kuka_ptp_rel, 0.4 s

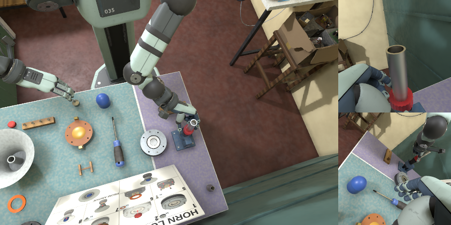R joints 155 2 -56 133 -65 -30 -82, 336 -283 199, 0 0 -100, 48 88 0, 81, tips 13 -10 103, 18 89 104, 3 89 105, -11 90 102. L joints 118 -17 40 84 77 2 103, 588 83 127, 66 -6 -75, -9 -100 0, 27, tips 13 -11 105, 13 -65 106, 6 -37 62, -8 -33 55. Torso joints 679. Base. Camera 713 -120 807, -28 22 -93, 38 92 10

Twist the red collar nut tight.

L: GRIP(5.8)
L: SET_thumb({thumb_x 0.2, thumb_y -6.6, thumb_z -0.9})
L: SET_index({index_x 0.4, index_y 8.5, index_z -1.2})
